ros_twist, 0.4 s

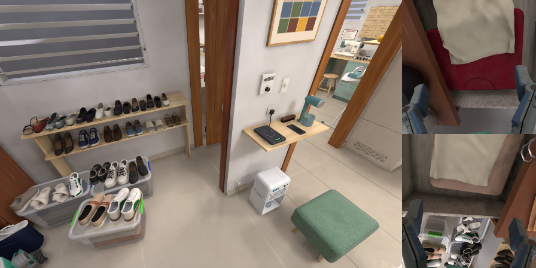R 484 18 270, 18 -10 -98, 85 -49 21, 116. L 703 351 268, 18 -10 -98, -85 49 -21, 116. Base. Camera -1232 -587 1030, 50 -64 -58, -80 -59 -3

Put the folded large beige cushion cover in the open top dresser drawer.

finished: true
